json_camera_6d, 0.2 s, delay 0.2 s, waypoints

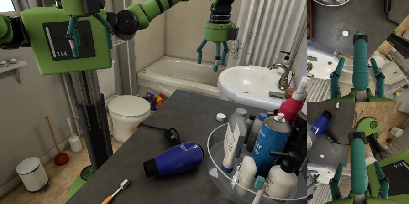R -177 -142 527, 1 86 52, -96 15 -23, 102. L 215 -136 702, 1 86 52, -89 24 -38, 86. Camera 515, -1 -86 -52
{"right": {"position": [-0.177, -0.142, 0.527], "rotation": [0.271, 0.496, -0.825, -0.963, 0.150, -0.225], "gripper": 0.102}, "left": {"position": [0.215, -0.136, 0.702], "rotation": [0.448, 0.459, -0.767, -0.894, 0.239, -0.379], "gripper": 0.086}}

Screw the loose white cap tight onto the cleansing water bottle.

{"right": {"position": [-0.177, -0.142, 0.527], "rotation": [0.271, 0.496, -0.825, -0.963, 0.150, -0.226], "gripper": 0.102}, "left": {"position": [0.254, -0.093, 0.745], "rotation": [0.722, 0.352, -0.595, -0.692, 0.384, -0.612], "gripper": 0.078}}
